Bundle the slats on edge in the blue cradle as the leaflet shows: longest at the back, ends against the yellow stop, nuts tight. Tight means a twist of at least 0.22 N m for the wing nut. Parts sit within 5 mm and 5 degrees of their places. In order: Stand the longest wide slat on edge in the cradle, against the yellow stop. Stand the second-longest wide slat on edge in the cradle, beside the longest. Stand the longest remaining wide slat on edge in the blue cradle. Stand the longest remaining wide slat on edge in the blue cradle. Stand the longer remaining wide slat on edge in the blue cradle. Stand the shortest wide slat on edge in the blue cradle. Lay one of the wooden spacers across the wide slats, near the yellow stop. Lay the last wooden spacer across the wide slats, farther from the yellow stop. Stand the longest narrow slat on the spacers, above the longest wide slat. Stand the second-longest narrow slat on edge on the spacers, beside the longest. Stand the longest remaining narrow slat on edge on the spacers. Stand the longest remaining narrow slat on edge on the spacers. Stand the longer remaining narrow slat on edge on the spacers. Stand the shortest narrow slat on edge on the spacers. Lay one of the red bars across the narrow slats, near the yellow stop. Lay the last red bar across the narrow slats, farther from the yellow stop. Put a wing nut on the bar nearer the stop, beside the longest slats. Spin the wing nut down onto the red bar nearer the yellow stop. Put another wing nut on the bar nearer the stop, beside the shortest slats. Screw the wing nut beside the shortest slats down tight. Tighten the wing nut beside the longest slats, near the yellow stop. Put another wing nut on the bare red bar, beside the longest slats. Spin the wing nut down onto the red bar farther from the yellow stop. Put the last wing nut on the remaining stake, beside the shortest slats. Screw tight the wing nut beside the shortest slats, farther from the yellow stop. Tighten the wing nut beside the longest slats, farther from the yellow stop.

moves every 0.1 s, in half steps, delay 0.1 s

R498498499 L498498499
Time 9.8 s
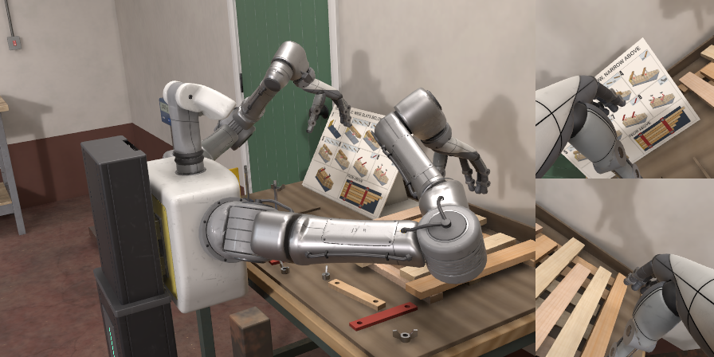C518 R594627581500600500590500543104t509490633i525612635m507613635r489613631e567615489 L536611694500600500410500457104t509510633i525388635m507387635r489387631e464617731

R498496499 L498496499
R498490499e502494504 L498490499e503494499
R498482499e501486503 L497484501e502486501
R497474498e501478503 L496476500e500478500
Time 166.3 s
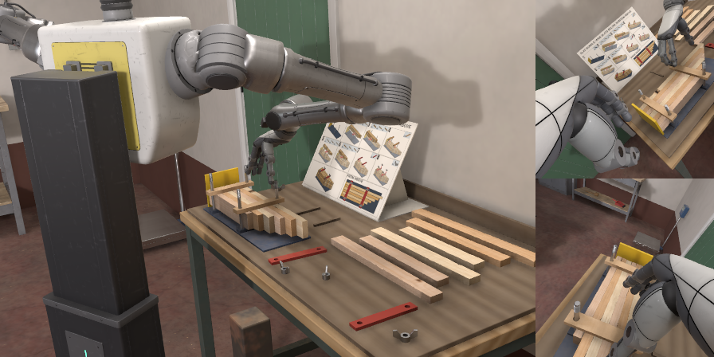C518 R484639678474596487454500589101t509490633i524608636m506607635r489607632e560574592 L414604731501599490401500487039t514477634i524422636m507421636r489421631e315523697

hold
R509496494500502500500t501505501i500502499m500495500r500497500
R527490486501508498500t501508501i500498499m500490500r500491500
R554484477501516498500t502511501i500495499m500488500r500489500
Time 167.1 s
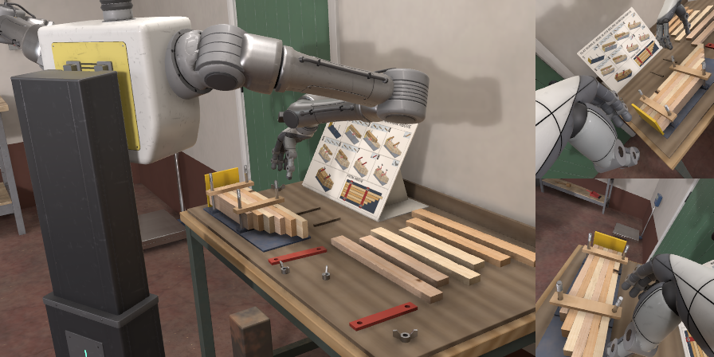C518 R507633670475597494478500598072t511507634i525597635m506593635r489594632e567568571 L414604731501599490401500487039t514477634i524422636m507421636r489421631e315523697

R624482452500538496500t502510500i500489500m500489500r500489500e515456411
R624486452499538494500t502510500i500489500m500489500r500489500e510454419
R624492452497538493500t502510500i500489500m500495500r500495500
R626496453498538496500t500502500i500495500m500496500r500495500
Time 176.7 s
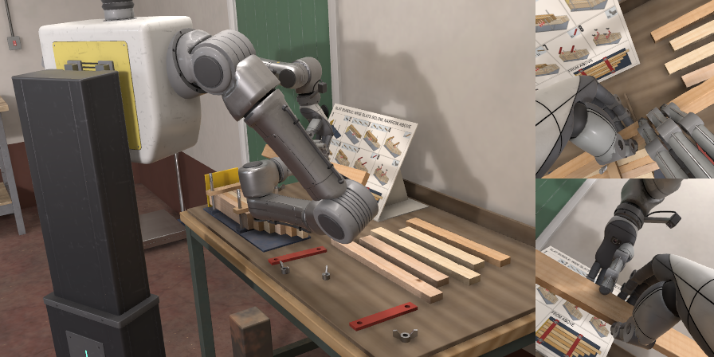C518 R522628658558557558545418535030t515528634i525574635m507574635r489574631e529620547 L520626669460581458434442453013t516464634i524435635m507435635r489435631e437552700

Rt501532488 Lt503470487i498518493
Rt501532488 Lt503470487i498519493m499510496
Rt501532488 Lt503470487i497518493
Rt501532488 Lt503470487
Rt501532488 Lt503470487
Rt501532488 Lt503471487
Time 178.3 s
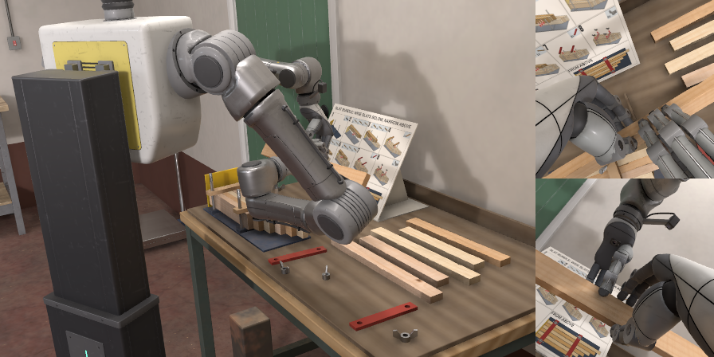C518 R521627656558557558545418535038t514524634i525578635m507578635r489578632e529620545 L520626669460581458434442452013t516464634i524435635m506435635r489436631e437552700

R512466427495502508500i500499500e521474440 L476488523t502475490
R536468407492502514500i500499500e538448416 L465486537501500498500t501475490
R555470396489504517500e546424399 L455486545501502494500t501474490
R564474389487506520500e548402389 L442496544508504486500t501474489
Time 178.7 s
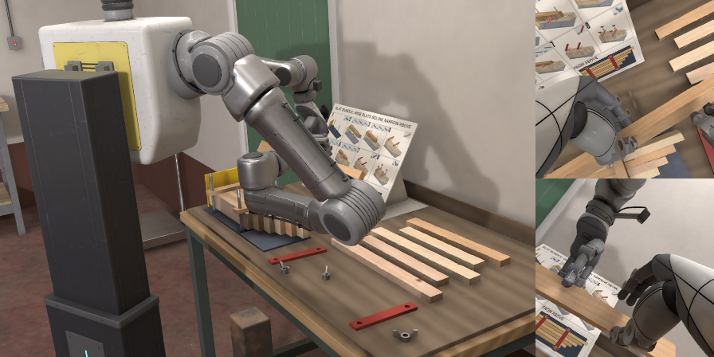C518 R525621640554564555552424538040t514522634i525578635m507578635r489579632e535610528 L516624674461582458433443452013t516464634i524435635m506435635r489436631e430550705

R567484389485506521500t500501500e548378389 L426512539517506473500t501473489
R568502391481508526500e544360395 L413524533523508463500t501474489
R567526396478508531500e536348412 L406530531527510456500t501473489i498517493
R562556407475510536500e532358437 L407532529527512456500t501473489
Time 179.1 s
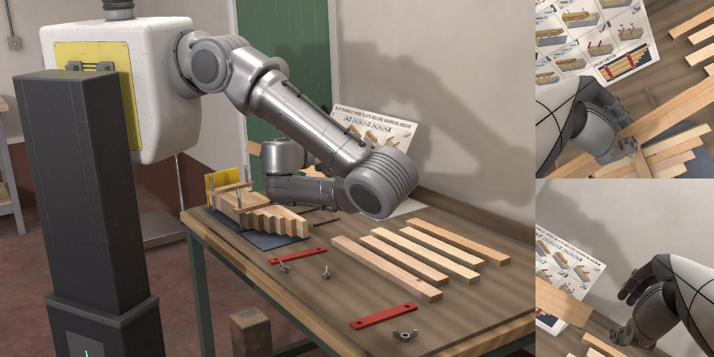C518 R540620617542579545566440544039t514523634i525578635m507578635r489579632e544581505 L501628683478593472421466449013t516464634i524435635m506435635r489436631e405554717

R557582423474510538500e523388470 L414532524523510460500t501473489
R553600437473510540500e519420488 L433528520517508468500t501473489
R552608443472510541500e516444501 L454520514513506480500t501473489
R548604445473510540500e516460508 L474512507507504488500t501473489m500508496
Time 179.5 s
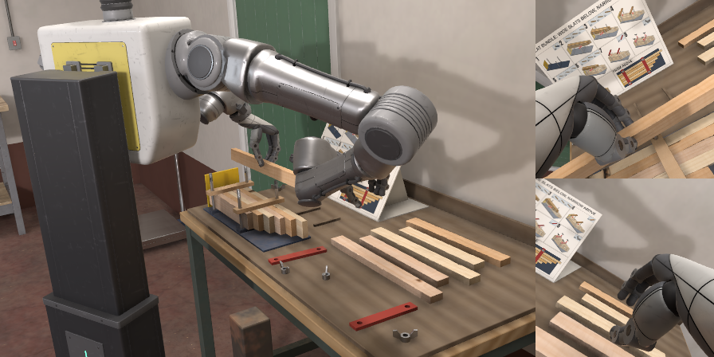C518 R550640601519595526582470549039t514523634i525578635m507578635r489579632e549562501 L487634689502599489412497452013t516464634i524435635m506435635r489436631e382565719

R545596450475510536500e515478514 L489504503t501473489
R534582460480508528500e510498514 Lt501473489
R519560477489504517500 Lt501473489r500504498
R506536490496502507500 Lt501472488
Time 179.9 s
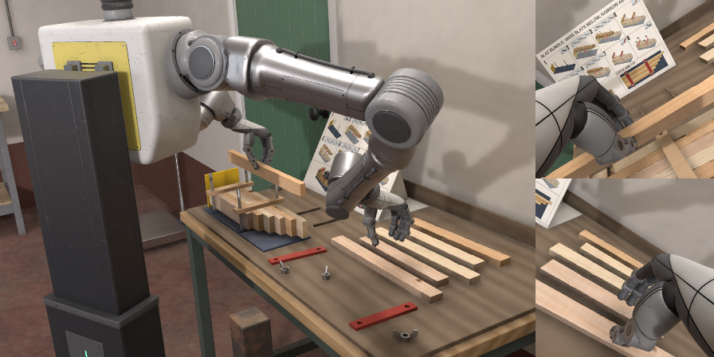C518 R558660591497599511589498546039t514523634i525578635m507578635r489579632e550561503 L485635689505599491412501453012t516464634i524436635m507435635r489436631e380567718

R499514497 Lt501472488
R497500498498500499500 Lt501472488r500503499
Lt501471488i498517493m500509496
Lt501471488
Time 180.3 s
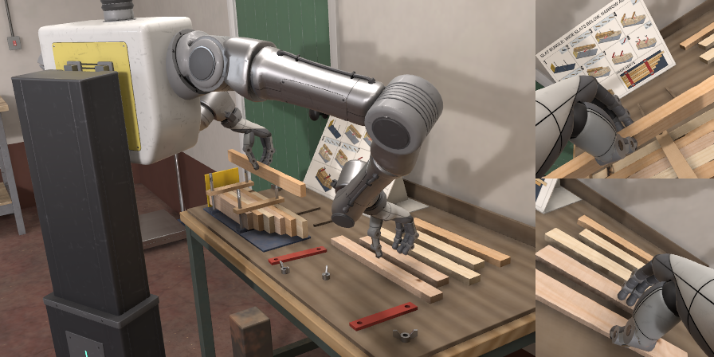C518 R559663591495599509589500546039t514523634i525578635m507578635r489579632e550562503 L485635690505599491412501453012t516464634i524435635m507436635r489436631e379566718

R497502501499500502500 L500506500498500499500t501471488
R497508501497500505500 L501520503496504500500t500472488
R500516500496500510500 L500534504496506500500t500472488
R503524499494498513500 L499542506t500473489m499508497
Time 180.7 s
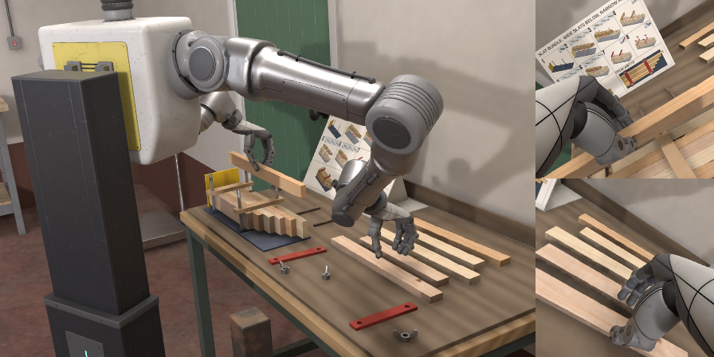C518 R559664591492599508589503546039t514523634i525578635m507578635r489579632e551563504 L485638690505599489411500455012t516464634i524436635m507436635r489436631e379569718

R502530501493498512500 L497544505t500473489
R500532500 L497544505t500473489
R495524497 L498536503t500473489i499516494
R484512492 L500524504t500473489
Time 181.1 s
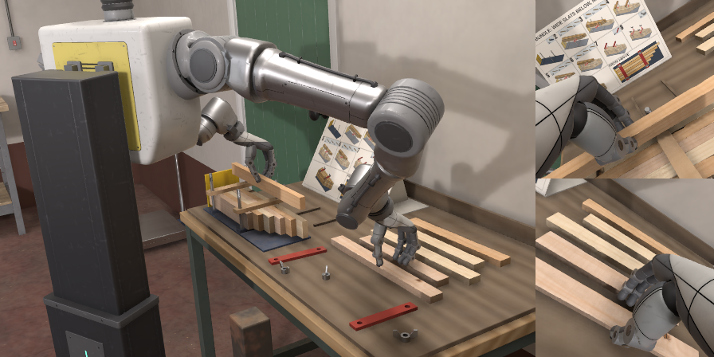C518 R559671591486599504588511546039t514523634i525578635m507578635r489579632e551566506 L486648691505599488410499455013t516464634i524436635m507436635r489436631e379575715

R484502492 L500512507t500473489
L500508507t500474489i497515494
R498502499502500497500 L499506506t499475490
R502510501505500492500 Lt499475490
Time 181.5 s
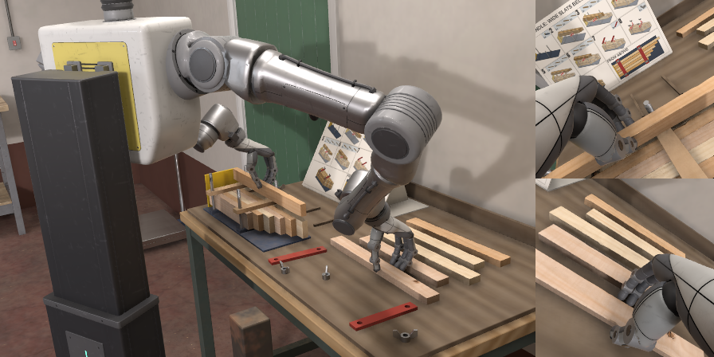C518 R557672590486599504588510546039t514523634i525578635m507578635r489579632e550568505 L486651692505599488410500455013t516464634i525436635m507436635r489436631e379577715

R499514502507500488500 Lt499474490
R497512501506500487500 Lt500473489
R497506501504500490500m500501500 Lt499473489
Rm500502501 Lt499473489
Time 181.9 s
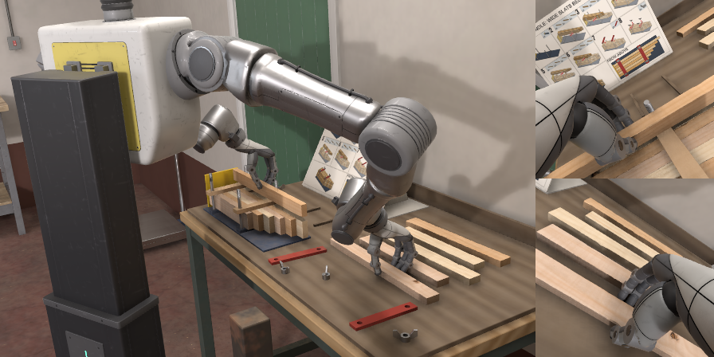C518 R558675590494599508588501547038t514523634i525578635m507577635r489579632e547573503 L486651692505599489410500456013t516464634i524436635m507436635r489436631e379577715

L498500503t499473489i499516494
Lt499473489
Lt499473489
Lt499473489i497515494
Lt499474489
R499498502 Lt499474490
Re504498505 Lt499473489
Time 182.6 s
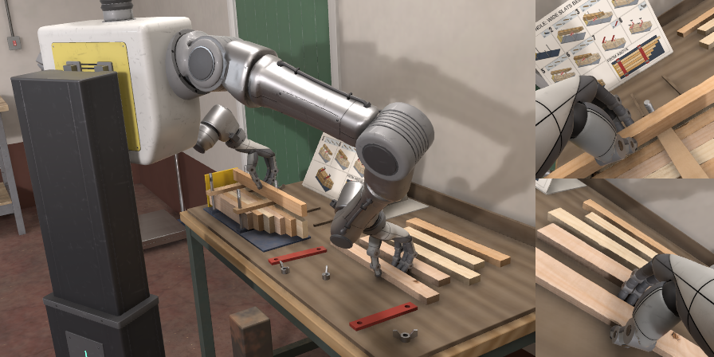C518 R558675590495599509588500547039t514523634i525578635m507579636r489579632e546573503 L486651692505599488411500455013t516465634i524436635m507436635r489436631e379577715

Lt499472489
Lt499472489i498516494
Lt499472488
Rt500501500i500499500m500498499r500498500 Lt499478492i499512495m500506497r500502500
R497500501t501504500i500495500m500494499r500494500 Lt499492498i499504499m500502499r500501500
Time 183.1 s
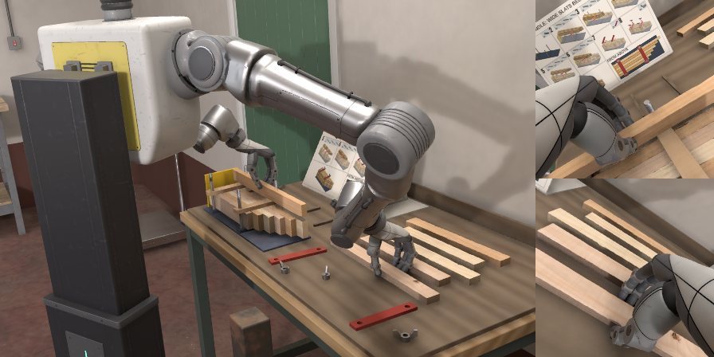C518 R558675590495599509588500547039t514523634i525578635m507578636r489579632e547573503 L486651692505599488410500455013t516465634i525436635m507436635r489436631e379577715

Rm500495500 Lt500501500i500499500m500499500r500499500
R498500499t500499500i500495500m500496500r500494500 L497498501
Rt500501500i500499500m500501500r500495500 Li500499500m500499500r500498500
R498498499t501514497i499494498m500498499 Lt500500499i500499500m500499500
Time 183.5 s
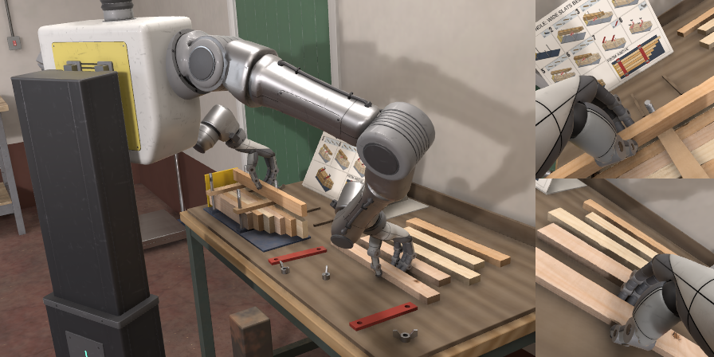C518 R558675590495599509588500547034t514523634i525574636m507574635r489572632e547573503 L486651693505599488411500455017t516467634i525435635m507435635r489435631e379577715

Rt503528493i499488497m500494498r500497499 L496496500t500502500i500497500m500497500r500497500
Rt504535488i498483494m500491497r500493498 L494488499t499506500i500493500m500492500r500492500
R497492501t503532489i498482494 L493476496t499509500i500490500m500489500r500489500
R496470500t503533489i498480494m499490497 L495458497t498510500i500488500m500488500r500487500e502468513
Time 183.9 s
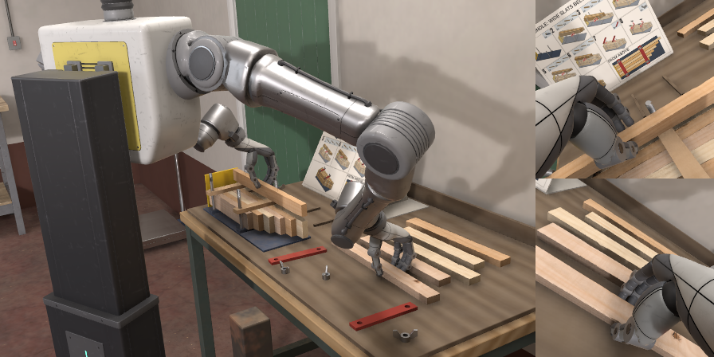C518 R558675590495599509588501547030t515527634i524573635m507573635r489572632e547573503 L486649692505599488411500455029t515472634i525428635m507428635r489428631e378575715

R495446504502500497500t503532489 L502444497499498502500t498510500i500488500m500488500r500488500e514454516
R484432523505498492500t503533488 L527438486494496510500t498510500i500489500m500489500r500489500
R468428548511498486500t503533488 L551442475487494520500t499507500
R454426575516496477500t503533488i498481494e497542520 L571448466485492528500
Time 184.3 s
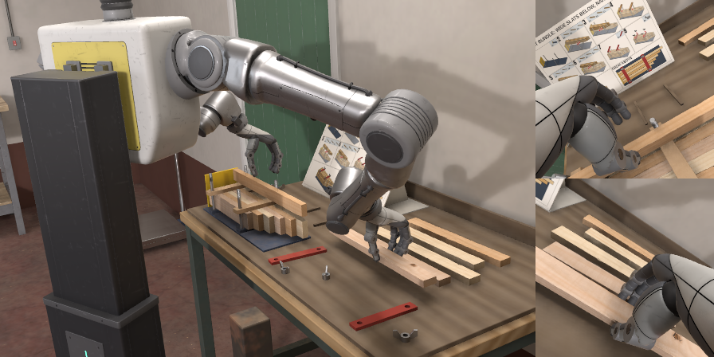C518 R555662595500599513588494547030t515526634i525573635m506573635r489572632e548569503 L491637690499599484412492453054t513484634i525415635m507414635r489414631e388565718

R445426593519494469500t503533488m500491497e492576532 L578452461484490530500t500501500
R437426605521492466500t503533488e485602547 L582452459483488532500
R434428607522492464500t503533488e477614559 L579454460483488532500
R430432609525492464500t503533488e470618575 L576454460483490532500
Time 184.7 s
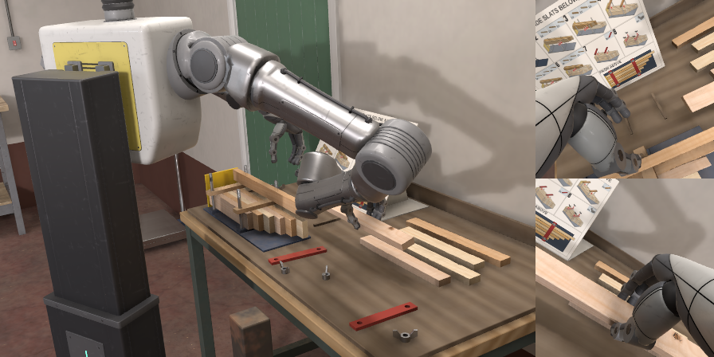C518 R545647616522594527581467549030t515526634i524573635m506573635r489572632e545588511 L507628681479593470421466449056t513485634i525414635m507413635r489413631e414552714

R429438611526492462500t502533488e466616589 L573456463484490530500
R429446614528490459500t502533488e463608602 L563462466487492525500
R431454615529490457500t502533488e463594609 L551468471490494520500
R431458610528490459500t502533488e466574611 L534478479492494514500
